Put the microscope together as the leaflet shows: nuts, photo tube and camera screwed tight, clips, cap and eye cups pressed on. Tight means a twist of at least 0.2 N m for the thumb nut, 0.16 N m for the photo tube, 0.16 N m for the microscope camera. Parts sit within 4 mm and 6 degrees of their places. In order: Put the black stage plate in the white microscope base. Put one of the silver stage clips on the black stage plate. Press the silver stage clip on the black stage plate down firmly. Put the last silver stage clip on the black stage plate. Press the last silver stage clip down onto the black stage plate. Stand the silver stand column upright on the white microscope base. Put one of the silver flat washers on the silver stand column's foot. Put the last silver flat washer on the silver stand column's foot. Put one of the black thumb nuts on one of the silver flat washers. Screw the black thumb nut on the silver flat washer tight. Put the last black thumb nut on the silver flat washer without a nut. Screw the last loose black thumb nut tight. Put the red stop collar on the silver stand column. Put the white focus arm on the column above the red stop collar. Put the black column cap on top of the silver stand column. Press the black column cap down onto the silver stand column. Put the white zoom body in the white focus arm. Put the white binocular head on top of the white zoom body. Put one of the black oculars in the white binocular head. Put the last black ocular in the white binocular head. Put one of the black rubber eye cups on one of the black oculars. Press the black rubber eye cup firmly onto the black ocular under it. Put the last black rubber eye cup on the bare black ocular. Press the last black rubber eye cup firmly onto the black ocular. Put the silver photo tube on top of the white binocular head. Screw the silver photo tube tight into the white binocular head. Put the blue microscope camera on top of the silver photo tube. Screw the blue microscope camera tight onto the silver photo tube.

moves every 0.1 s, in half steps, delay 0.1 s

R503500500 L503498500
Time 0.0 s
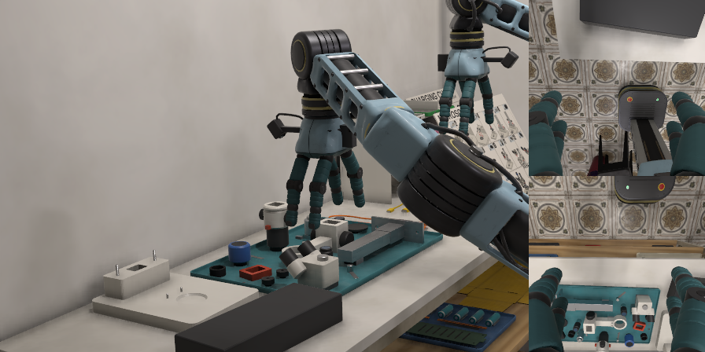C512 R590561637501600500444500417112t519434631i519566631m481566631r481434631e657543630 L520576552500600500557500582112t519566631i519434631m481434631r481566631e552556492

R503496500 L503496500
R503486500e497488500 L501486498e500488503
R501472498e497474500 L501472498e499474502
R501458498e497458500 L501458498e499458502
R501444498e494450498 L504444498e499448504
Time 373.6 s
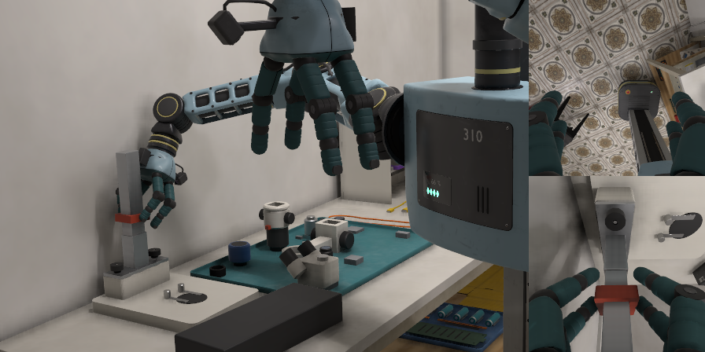C512 R437603654469583454582499443035t519474631i519525631m481527631r481473631e527543661 L509535443500600500454500589112t519566631i519434631m481434631r481566631e578514442

R504528498
R504514498m500471489r500531488
hold
hold
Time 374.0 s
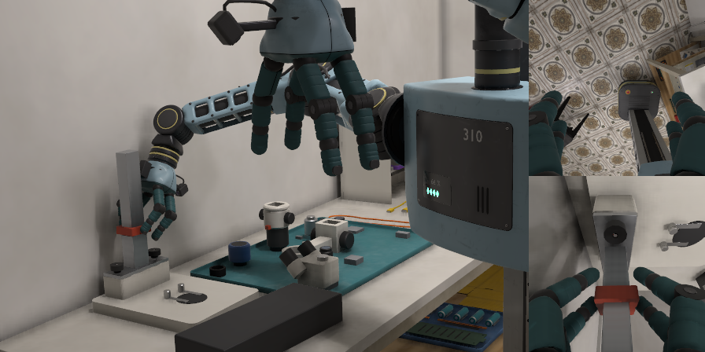C512 R437608654469584454582499443035t519474631i519525631m481526631r481473631e526544661 L509535443500600500454500589112t519566631i519434631m481434631r481566631e578514442

hold
Rt500490501i500511500m500481493r500522492
Rm500483493r500520492
Rm500485494r500519493
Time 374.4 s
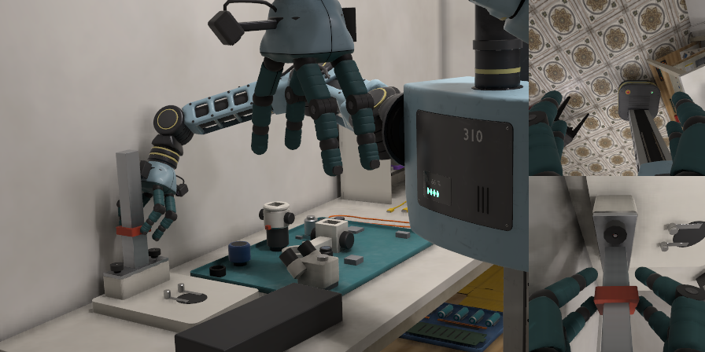C512 R437608654469584455582499443044t519470631i519530631m481527631r481472631e526544661 L509535443500600500454500589112t519566631i519434631m481434631r481566631e578514442

Rm500486495r500518494
R504498498m500488496r500516495
Rm500489497r500514495
Rm500491498r500513496
Rm500493498r500512497
Rm500495498r500511497
Rm500496499r500509498
Rm500498500r500508499
Rm500499500r500506499
Rm500501501r500505500
Rm500502501r500504500
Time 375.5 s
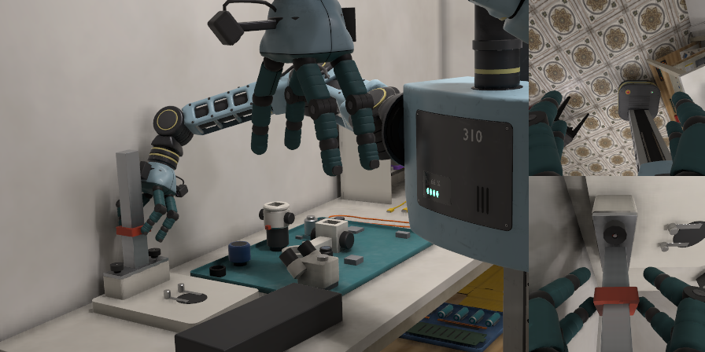C512 R437608654469584454582499443055t519465632i519536631m481528630r481471630e526544661 L509535443500600500454500589112t519566631i519434631m481434631r481566631e578514442

Rm500503501r500503500
Rm500505501r500501500
Rm500506500r500501500
Rm500505500r500499500
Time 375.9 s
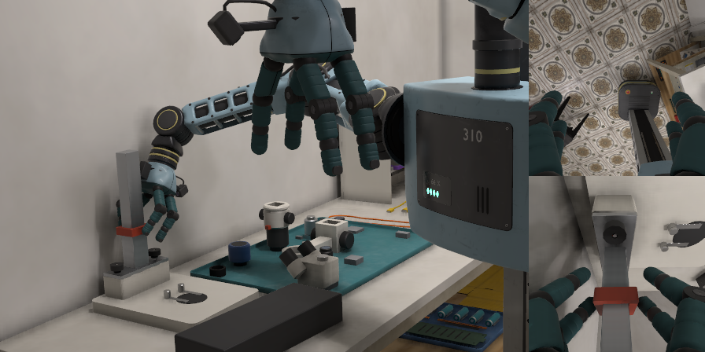C512 R437608654469584455582499443055t519465632i519536631m481532631r481470630e526544661 L509535443500600500454500589112t519566631i519434631m481434631r481566631e578514442

Rr500498500
Rr500497500
Rr500497501
Rr500496501
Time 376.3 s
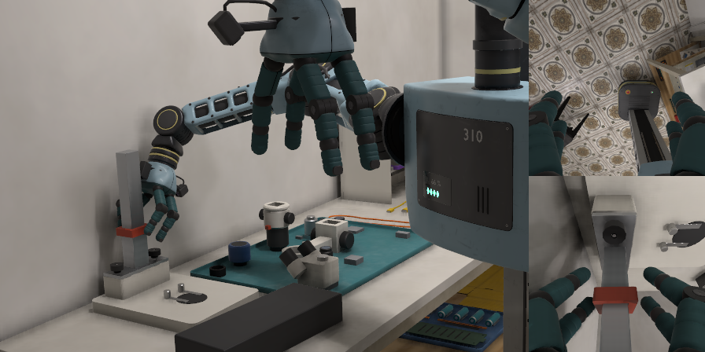C512 R437608653470584455583499444055t519465632i519536631m481535631r481468631e526544661 L509535443500600500454500589112t519566631i519434631m481434631r481566631e578514442

hold
R503496501
R509490509
R518476522r500499500
R528466533e521498507
R530460538e527508509
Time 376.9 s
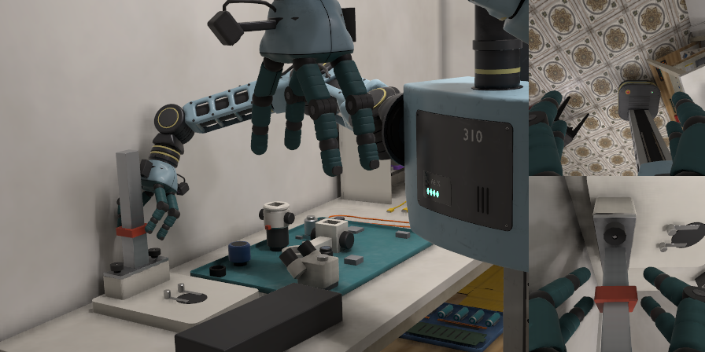C512 R438607655470584455582499443055t519465632i519536631m481535631r481465631e526543661 L509535443500600500454500589112t519566631i519434631m481434631r481566631e578514442

R527468531e520510508
R517480521
hold
hold
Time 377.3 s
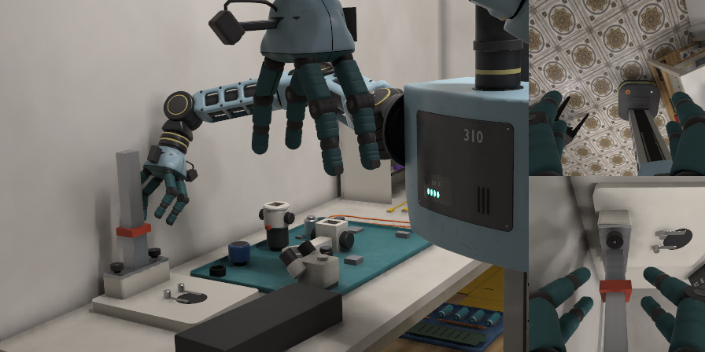C512 R442602660469584455582500443055t519465632i519536631m481535631r481464631e530544662 L510535443500600500454500589112t519566631i519434631m481434631r481566631e578514442

hold
hold
hold
B493497490
B479492473
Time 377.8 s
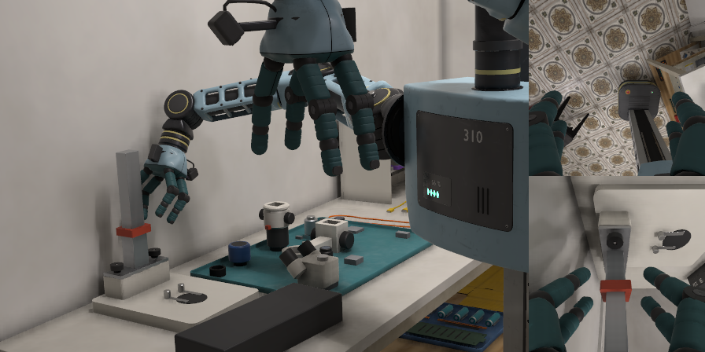C512 R442602661470584455583499444055t519465632i519536631m481535631r481464631e530544662 L509535443500600500454500589112t519566631i519434631m481434631r481566631e578514442

B465487456
B457484447
B457483447
B465486456
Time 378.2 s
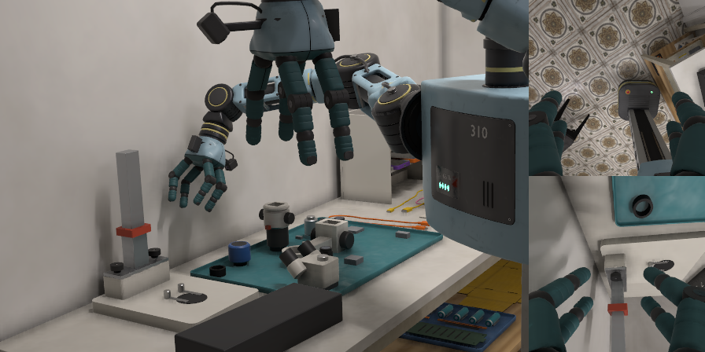C512 R464601687465584458576500435055t519465632i519536631m481535631r481464631e553544678 L507535463500600500464500593112t519566631i519434631m481434631r481566631e575514454

B479491472
hold
hold
hold
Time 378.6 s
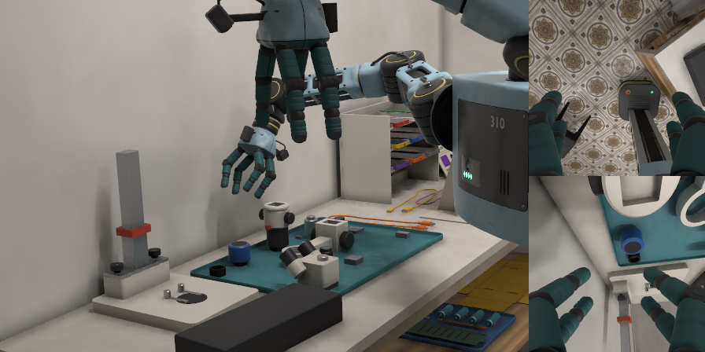C512 R485601707461583461569500428055t519465632i519536631m481535631r481464631e571544690 L507534480500600500473500596112t519566631i519434631m481434631r481566631e573514464

hold
hold
hold
hold
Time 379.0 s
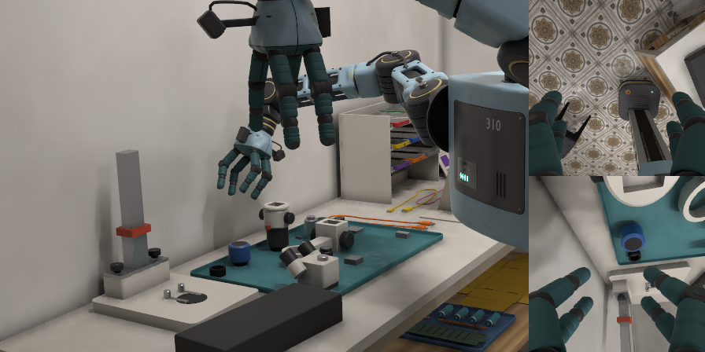C512 R483602706461584462570499428055t519465632i519536631m481535631r481464631e570544689 L506535479500600500473500596112t519566631i519434631m481434631r481566631e573514464

hold
hold
hold
hold
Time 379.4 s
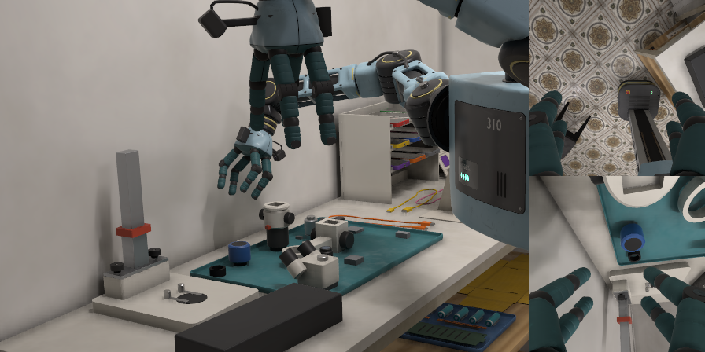C512 R483602706461584462570499428055t519465632i519536631m481535631r481464631e570544689 L506535478500600500473500596112t519566631i519434631m481434631r481566631e573514464

R521492501502514499500t500502499i500497499m500497500r500503499
R540488499503530498500t500507499i500489499m500489499r500511499e563484499
R558488496503550495500t500503500i500495500m500495500r500505500
R562490492503566495500t500500501i500500501m500501500r500499500
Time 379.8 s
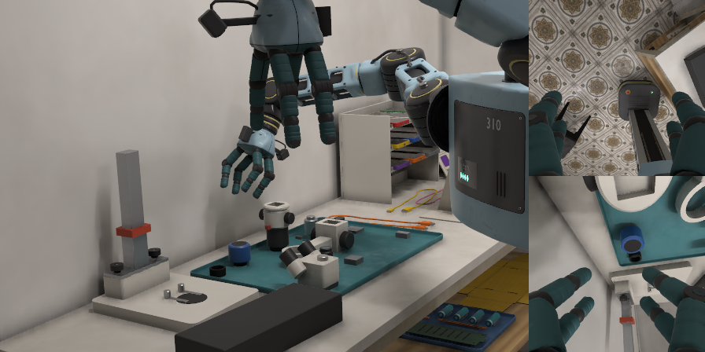C512 R485601706459584465565500424050t519467631i519533631m481533631r481467631e575542689 L506535479500600500473500596112t519566631i519434631m481434631r481566631e573514464

R564494488504584492500t500498500i500504500r500496500
R563496483503594490500i500503500r500497500e574402455
R561498480501604489500e541378442
R558498480499608488500e499358427
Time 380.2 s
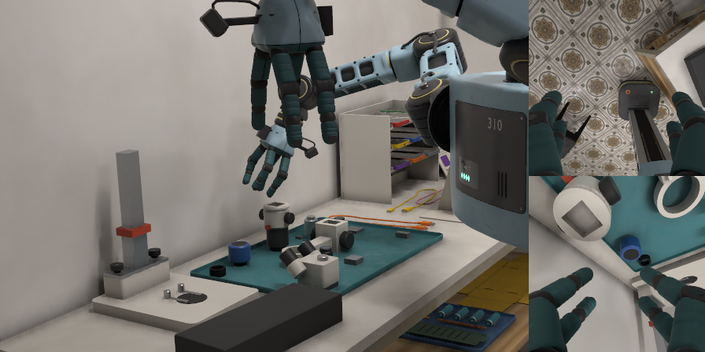C512 R495600705452587488526500403049t519467631i519533631m481533631r481468631e590532685 L506535479500600500473500596112t519566631i519434631m481434631r481566631e573514464

R557500478499612488500e460354417
R554502478496614488500e444380422
R551506478494614489500e452426446
R549510482491614492500e468464472
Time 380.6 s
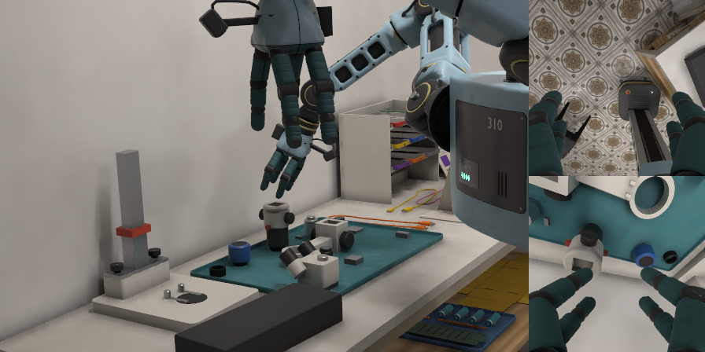C512 R505601703460590517463501407050t519467631i519533631m481533631r481467631e587509672 L506535478500600500473500596112t519566631i519434631m481434631r481566631e573514464

R549512487491614492500e482496499
R548516490489616493500e493522523
R545522490488616494500e501548543
R541530491488616497500e489550544
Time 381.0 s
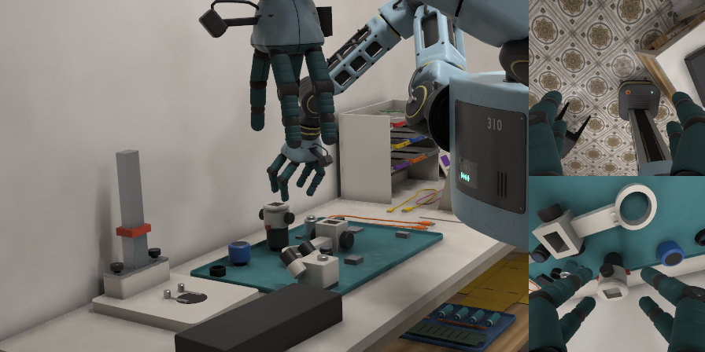C512 R513603701481593531414500449050t519467631i519533631m481533631r481467631e584505670 L506535478500600500473500596112t519566631i519434631m481434631r481566631e573514464

R535540493488616497500e468542538
R528552496489616499500
R522564496488612501500
R518572496490604503500
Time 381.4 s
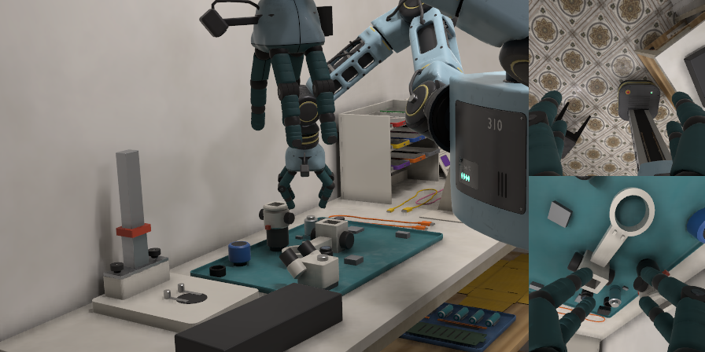C512 R519609700504596529401500513050t519467631i519533631m481533631r481467631e580512676 L506535479500600500473500596112t519566631i519434631m481434631r481566631e573514464

R518572496492576503500
R513566497494548502500
R510544497498522501500
hold
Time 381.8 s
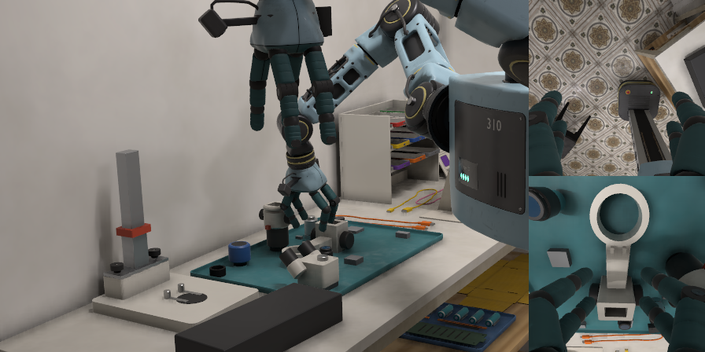C512 R522621700515597519419501559050t519467631i519533631m481533631r481467631e572518680 L506535479500600500473500596112t519566631i519434631m481434631r481566631e573514464

hold
hold
hold
hold
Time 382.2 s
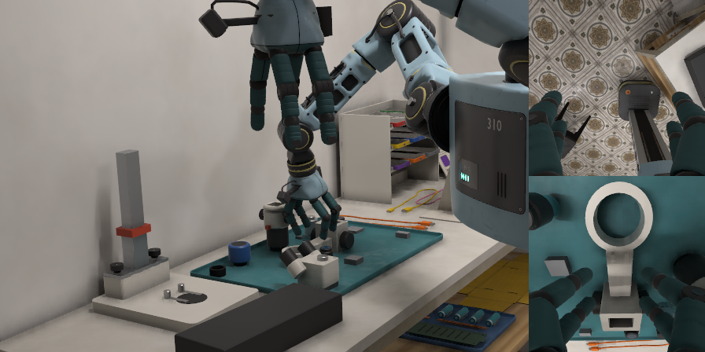C512 R523624699516597519421501561050t519467631i519533631m481533631r481467631e571520681 L506535478500600500473500596112t519566631i519434631m481434631r481566631e573514464

hold
hold
R500498500
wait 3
R503524508500498503500
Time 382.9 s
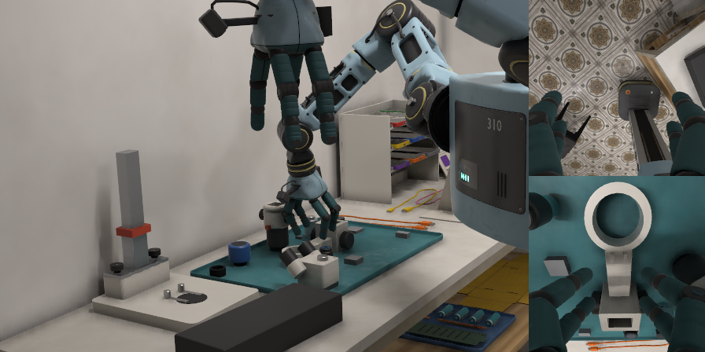C512 R522624699515597519421501561050t519467631i519533631m481533631r481467631e571520681 L506535479500600500473500596112t519566631i519434631m481434631r481566631e573514464

R506546513
R507556512
R505550506
R502532503
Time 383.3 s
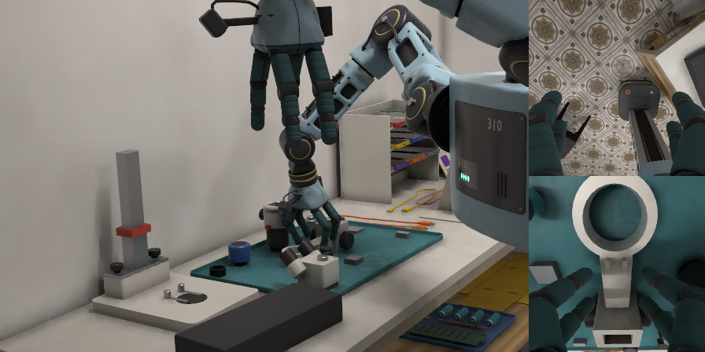C512 R523631701515597518421500561050t519467631i519533631m481533631r481467631e569523683 L506535479500600500473500596112t519566631i519434631m481434631r481566631e573514464

hold
hold
hold
R503498498500498500500
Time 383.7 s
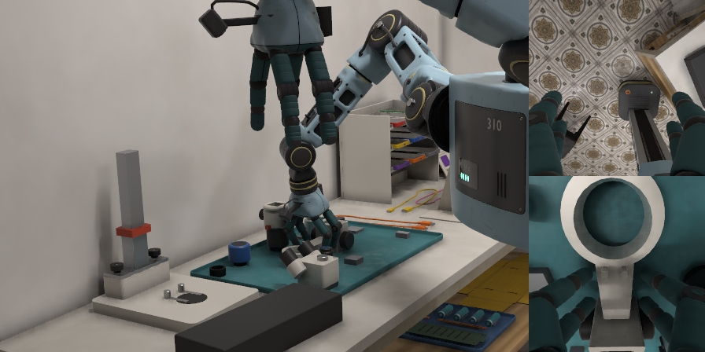C512 R523634701514597519421500561050t519467631i519533631m481533631r481467631e567525683 L506535479500600500473500596112t519566631i519434631m481434631r481566631e573514464

hold
hold
R502498499t500505500i500495500m500495500r500505500
hold
